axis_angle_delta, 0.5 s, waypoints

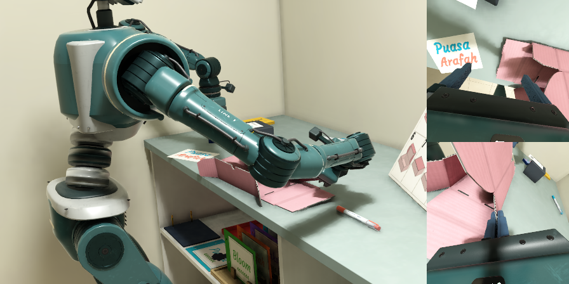R 481 -145 853, -11 87 -48, 67 42 61, 2. L 391 254 895, 0 0 -100, 7 -100 0, 110. Base. Camera -323 -1408 1338, 38 89 -25, 91 -41 -8

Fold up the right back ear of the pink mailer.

right position: -0.6 0.0 -1.2; rotation: -0.22 -0.94 0.26 12.1; gripper: 0.0
left position: 0.0 0.0 0.0; rotation: 0.16 0.03 -0.99 0.6
base: 0.0 0.0 0.0
